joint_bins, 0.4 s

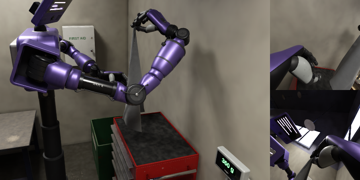R joints 67 11 -22 73 146 -88 -51, 631 -62 893, -53 78 -33, -26 22 94, 0, tips 24 76 217, 38 91 221, 7 87 218, -22 88 213, -48 92 191. L joints 50 73 -86 131 146 22 -17, 614 200 362, 19 -86 -47, -98 -13 -17, 44, tips 26 -47 218, 36 -117 219, 7 -117 219, -22 -118 213, -48 -121 191. Torso joints 793. Camera 160 -1558 1049, 28 89 -36, 95 -30 1

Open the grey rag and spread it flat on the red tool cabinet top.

128 128 128 128 128 128 128 0 128 128 128 128 128 128 128 128 128 128 128 128 128 128 128 128 128 128 128 128 128 128 67 128 128 128 128 128 128 128 128 128 128 128 128 128 128 128 128
